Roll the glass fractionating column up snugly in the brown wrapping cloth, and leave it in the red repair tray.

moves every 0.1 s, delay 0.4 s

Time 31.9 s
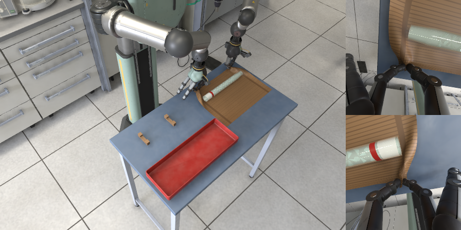C552 R534773502500600500417500445000t500486645i523593637m500503647r477595635e507658448 L583773546500600500434500425000t500515645i523400632m500498646r477400631e607670607

Ri500494503r500493504 L499499501i500507504r500507504
R498499500r500493504 Li500506504r500507504
Rr500493503 Li500507504r500507504
Ri500496502 Li500507504r500507504
Li500505503r500507504
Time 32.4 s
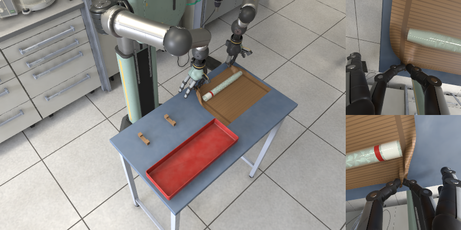C552 R534771502500600500417500445000t500486645i523584642m500503647r477585642e506657448 L584771546500600500434500425000t500515645i523410639m500498646r477409638e607670608

Ri500497501 Li500504502r500507503
R499499499 L500498499
R502495496 L503495496
R506491491 L506491491i500502501r500501501
R511487486 L510487486
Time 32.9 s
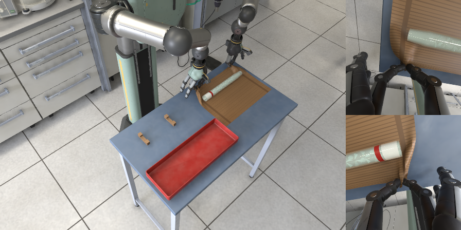C552 R534771502500600500417500445000t500486645i523578645m500503647r477578645e506656448 L584771546500600500434500425000t500515645i523418644m500498646r477419644e607670608

R514487483 L514486482
R516491480 L516490481
R517496479 L517495480e505494482
R516500480e498497499 L516499480e505494481
R514502481 L515502482e505496484
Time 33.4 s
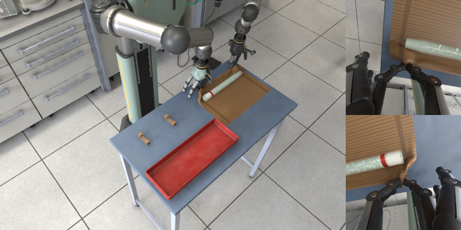C552 R539766496500600500417500445000t500486645i523577645m500503647r477577645e504653446 L588767540500600500434500424000t500515645i523421645m500498646r477422645e609667604

R513504484 L513504485
R511507486 L511506486
R509507488 L509507488
R508507490 L508508490
R506509492 L506508492
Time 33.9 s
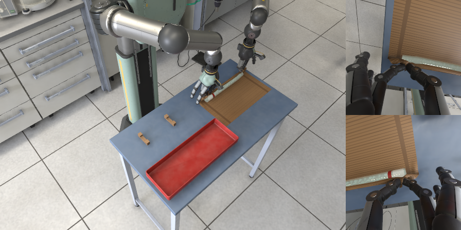C552 R548766486500600500417500445000t500486645i523577645m500503647r477577645e503652445 L597767530500600500434500424000t500515645i523421645m500498646r477422645e611665595

R504510494 L504508494
R502510496 L503509496m500517491
R500510497 L502510498t500491497m500512494
R499510499 L500509500
R498508501 L498508502t500490496m500513493
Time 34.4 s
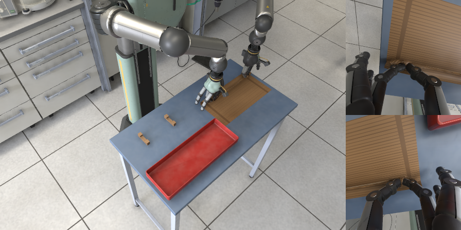C552 R553771481500600500417500445000t500486645i523577645m500503647r477577645e504655445 L602771524500600500434500425000t500515645i523421645m500498646r477422645e612667589

R496505503 L496505503
R495502505 L495502504m500514493
R494500505 L495500504t500489496
R495500503 L496500504
R497500501 L497499502m500515492
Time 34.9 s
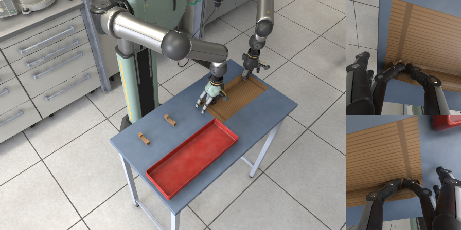C552 R553776480500600500417500445000t500486645i523577645m500503647r477577645e505659445 L602776524500600500434500425000t500515645i523421645m500498646r477422645e612669588

Lt500488495
Lt500487495m500517491
hold
Rt500514494i500501500m500483490r500501500 Lt500488495i500500499m500516491r500499499
Rt500509496i500509496m500492494r500508496 Lt500493497i500492496m500507495r500491496
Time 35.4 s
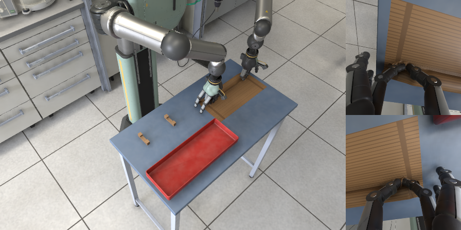C552 R552776482500600500417500445000t500486645i523577645m500503647r477577645e505659445 L601777526500600500434500425000t500514645i523421645m500498646r477422645e612669589

Rt500500499i500517491m500506499r500518490 Lt500500499i500483490m500494499r500481489
Rt500495500i500519488m500513500r500518489 Lt500504500i500482488m500486501r500482488
Rt500494500i500516488m500514501r500513491 Lt500505500i500484488m500485501r500484489
Rt500494500i500510491r500510492 Lt500506501m500489502r500490492
Ri500506495m500505501 Lt500503501m500496501
Rt500499500m500503500 Lt500501500m500499500
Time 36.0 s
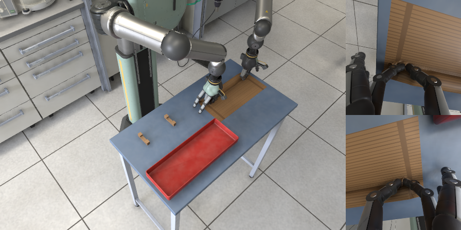C552 R552776482500600500417500445004t500486645i523592638m500507645r477592637e505659445 L601777526500600500434500425004t500515644i523408637m500493645r477407637e612669589

Rr500502498
R499497500m500502500 L499496500
R500492499 L499492499
R500486499t500503499i500499501m500496499r500500501 L500486499
R500481499t500506498i500496503m500490497r500498502 L500481498
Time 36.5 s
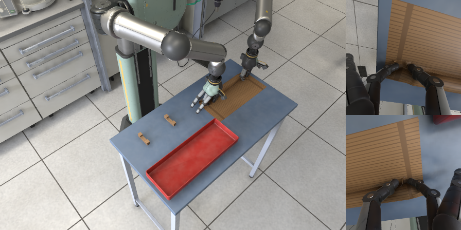C552 R552776482500600500417500445019t500481645i523603629m500517646r477602630e505659445 L601777526500600500434500424018t500519645i523398630m500483647r477398629e612669589

R500476498t500499500i500497503m500501500 L500476498
R500475498t500498501i500501499m500502501r500501500 L500474498
R500479498 L499479499
R499485499 L499486499
R499493500 L499493500
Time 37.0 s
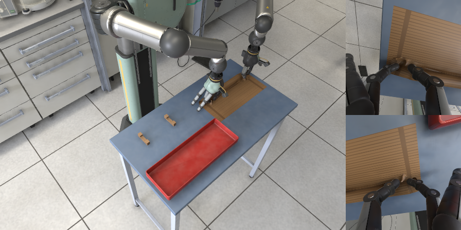C552 R552770481500600500417500445011t500484644i523600631m500513645r477601630e504656445 L602770525500600500434500424018t500519645i523398630m500483646r477398629e612667590

hold
hold
hold
hold
hold
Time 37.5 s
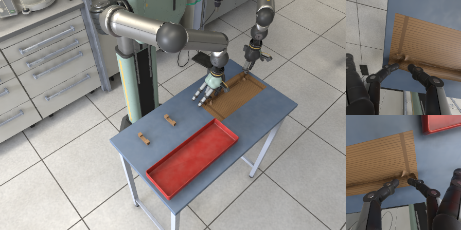C552 R553762481500600500417500445018t500481645i523602629m500517646r477602629e501650444 L602762525500600500434500424018t500519645i523398630m500483646r477398629e612664592

L498499499
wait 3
Lt500505503i500502502m500495502r500502502
Lt500517505i500509507m500481504r500510507
Lt500539505i500519513m500461504r500518513
Lt500549500i500524515m500457501r500521514
Lt500544496i500520511m500461496r500520511
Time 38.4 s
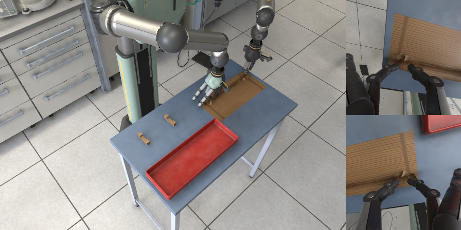C552 R553762481500600500417500445018t500481645i523602629m500517646r477602629e502650444 L602763524500600500434500424019t500519645i523398630m500482647r477398629e612664592

Lt500527494
Lm500488496
hold
Li500501500r500501500
Rt500495502i500498502m500505502r500498502
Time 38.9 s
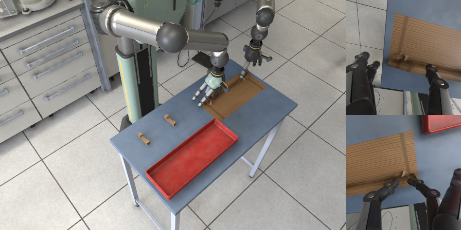C552 R553762481500600500417500445018t500481645i523602629m500517646r477602629e502650444 L602763524500600500434500425122t500570648i523424646m500431648r477423646e612664592

Rt500482505i500490508m500518504r500490508
Rt500458504i500484512m500537504r500481513
Rt500450499i500477514m500542502r500481513
Rt500458495m500533498r500481510
Ri500487506m500522496r500487506
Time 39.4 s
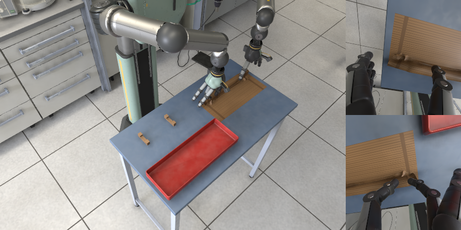C552 R553762481500600500417500445028t500477647i523600631m500522648r477600631e502650444 L602762524500600500434500424126t500575645i523426647m500426646r477426647e612664592

Ri500493503m500515496
Rt500496499m500510497
Rt500498499m500504498r500498501 Lm500501500
R499499501500500499500t500509499i500495500m500497499r500495500 L498498500499500501500t500497500i500504500m500504500r500504500
R499498502501501497500t500511499i500492500m500493499r500492500 L497497500497499501500t500493500i500507500m500508500r500507500
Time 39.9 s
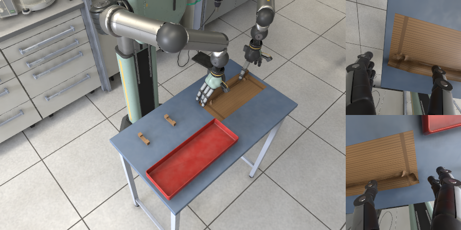C552 R553762481500600500417500445124t500427646i523576646m500569648r477575646e502650444 L602762524500600500434500424126t500575645i523426647m500426646r477426647e612664592

R499496503502503494500t500511500i500490500m500491500r500490500 L496496500495497502500t500490500i500510500m500510500r500510500
R500495503503505492500t500508500i500490500m500490500r500490500 L495495500493495504500t500490500i500510500m500510500r500510500
R500495504504506490500t500506500i500490500m500490500r500489500 L494495500491494505500t500491500i500510500m500510500r500510500
R500494505504506489500t500506500i500489500m500489500r500489500 L494494500490494505500t500493500i500511500m500511500r500511500
R499494504504506489500t500505500i500489500m500489500r500489500 L495494499489494505500t500494499i500511500m500511500r500511500
